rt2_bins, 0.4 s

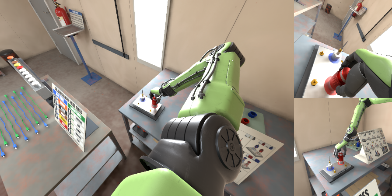R 374 -508 939, 1 0 -100, 96 -30 0, 37, tips 13 19 124, 24 71 125, 6 72 125, -10 42 57. Base. Head -52 50. Camera 97 -60 1585, 40 -51 -77, -79 -61 0

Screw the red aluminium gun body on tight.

0 128 128 129 128 129 85 196 128 128 128 128 128 128 128 128 128 128 128 128 128 128 128 128 128
